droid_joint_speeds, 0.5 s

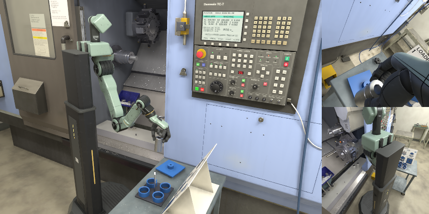R joints 89 21 118 18 -110 -30, 158 -510 980, -10 3 -99, 65 -76 -9, 38, tips 20 25 149, 31 81 150, 8 84 150, -14 51 68. Torso joints 644. Base. Camera -758 -1524 1688, 63 70 -34, 74 -67 2

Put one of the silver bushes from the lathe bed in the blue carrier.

[0.23, 0.47, -0.65, 0.13, 0.16, -0.13, 0.80, 0.000, 0.000, 0.000, 0.000, 0.000, 0.000, 0.000, 0.000, 0.000, 0.000, 0.000, 0.000, 0.000, 0.000, 0.000, 0.000]
